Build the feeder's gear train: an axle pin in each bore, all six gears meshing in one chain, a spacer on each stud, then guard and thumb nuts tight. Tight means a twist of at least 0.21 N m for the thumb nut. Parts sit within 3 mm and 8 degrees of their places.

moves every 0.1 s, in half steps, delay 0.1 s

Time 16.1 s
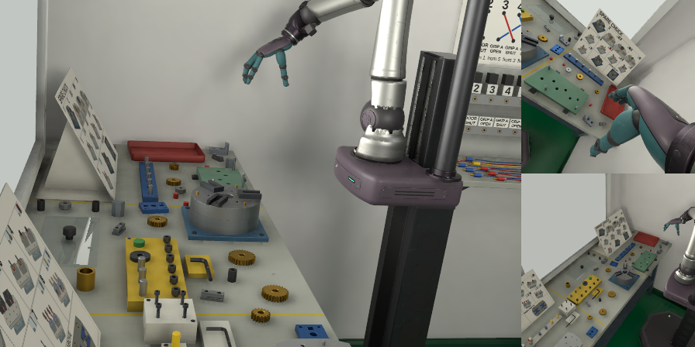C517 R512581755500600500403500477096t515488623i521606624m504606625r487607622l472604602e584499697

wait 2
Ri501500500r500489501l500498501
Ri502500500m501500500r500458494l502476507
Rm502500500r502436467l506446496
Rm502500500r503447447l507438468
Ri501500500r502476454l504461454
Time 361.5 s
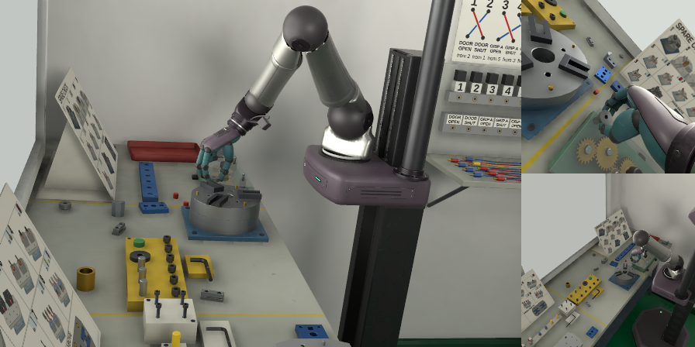C517 R482637684500600500408500462020t515529623i522565625m506562625r490543556l478542551e526529634

R506498502500568500500
R506498502500570500500
R506498502502572501500
R506498502502572501500e583480488
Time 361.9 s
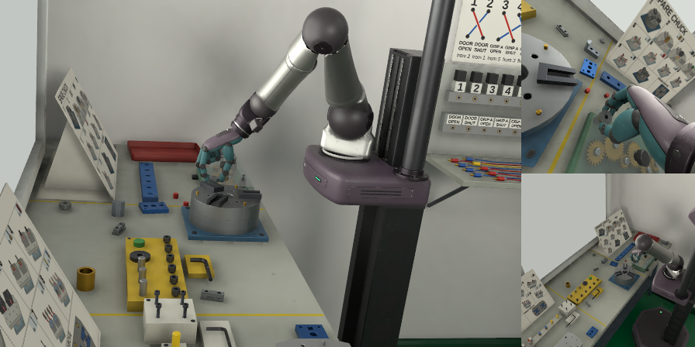C517 R482637684500600500400500501020t515529623i522564625m506562625r490543556l478542551e540528627

R506498502500572500500e573468509
R506500502501572498500e556448539
R506500502501572498500
R504498501503572500500
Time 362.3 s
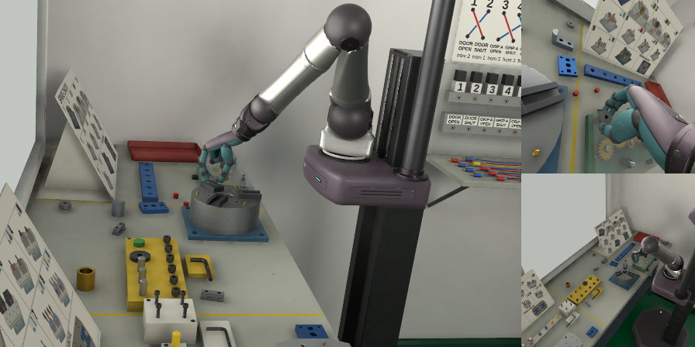C517 R482637684500600499406500535020t515529623i522565625m506562625r490543556l478542551e549524628

R504498501502572501500
R504498501502572501500
R504498501500572500500t501526491i499483494m500489496
R503496500501570498500
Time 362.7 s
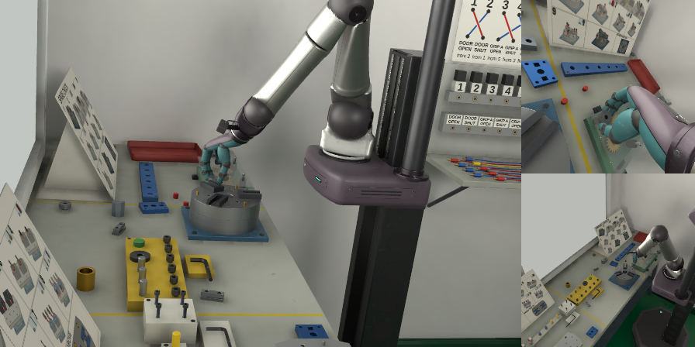C517 R482637684499600500431499573020t515528623i522564625m506562625r490543556l478542551e547511647

R503498500500570497500
R503498500498570499500
R503498500498570499500
R503498500498570499500t505526491
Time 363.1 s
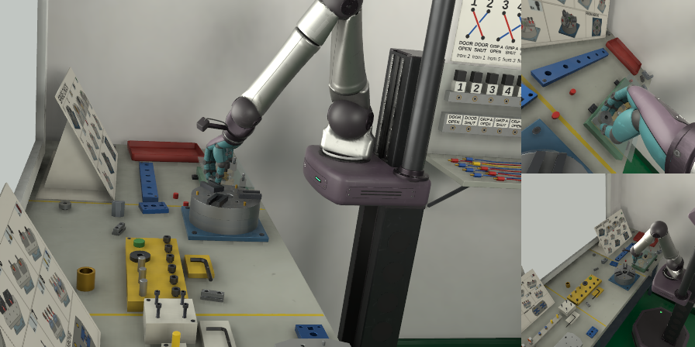C517 R482637684500600501464499593019t512528623i524563625m506563625r490543556l478542551e542512649

R503498500498570499500
R503498500498572499500
R503498500500570500500
R502498501500570500500
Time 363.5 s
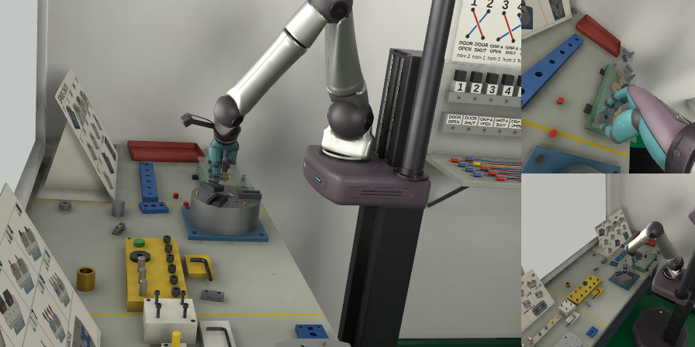C517 R482637684500600500498500600019t513528624i524563625m506563625r490543556l478542551e538514647

R502498501500570500500t506526491
R500498500500570500500
R500498500498570499500e452522505
R499498502497570500500
